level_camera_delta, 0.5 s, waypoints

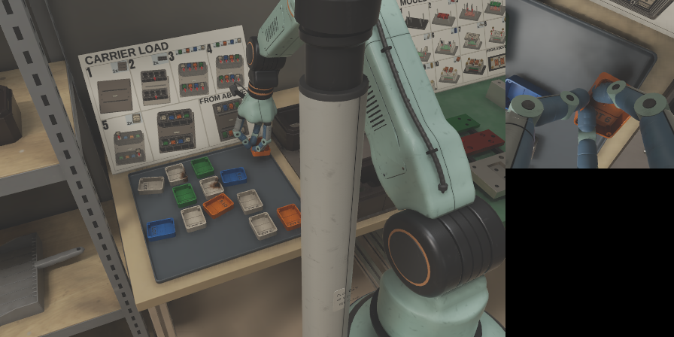R -17 693 870, -14 99 -3, 96 15 22, 8, tips 0 -9 144, 13 4 146, -13 4 146. Base. Camera 744, -2 67 75, 100 2 0

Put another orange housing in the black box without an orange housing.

R553447480502497493492t500507496i484495491m517494491
